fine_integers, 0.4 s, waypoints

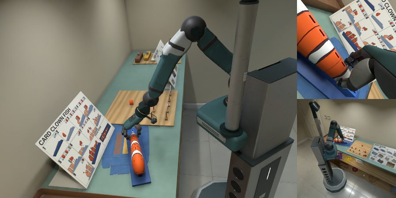R 290 469 907, 12 -6 -99, 29 96 -3, 29, tips 16 24 124, 24 70 125, 6 67 125. Base. Camera -523 738 1637, 77 -36 -52, -47 -88 -9
28976,46938,90658,4392,29839,-663,2924,1563,2416,12439,2368,6955,12482,630,6726,12499,0,0,0

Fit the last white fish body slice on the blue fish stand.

28975,46956,90642,4390,29843,-662,2798,1560,2361,12439,2363,7012,12483,630,6782,12501,17,0,-1
